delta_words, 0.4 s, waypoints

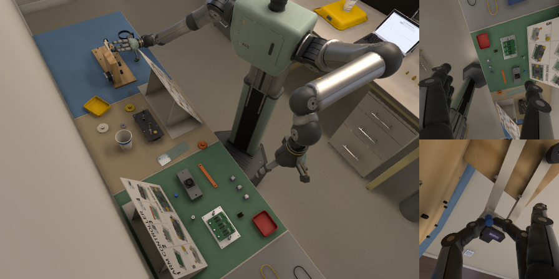R -463 1193 1347, -84 -7 -54, 40 -76 -51, 11, tips 0 -15 145, 23 84 143, 0 13 147, -23 77 145. L 300 833 417, 0 100 0, -97 0 -23, 126, tips 0 76 145, 23 -74 147, 0 -74 147, -23 -74 147. Base. Camera 2160, 7 84 53, 100 -8 0

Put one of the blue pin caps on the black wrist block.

R left 5 down 1 near 3 close 11t500507498i500504497m500489496r500501500 B500500500
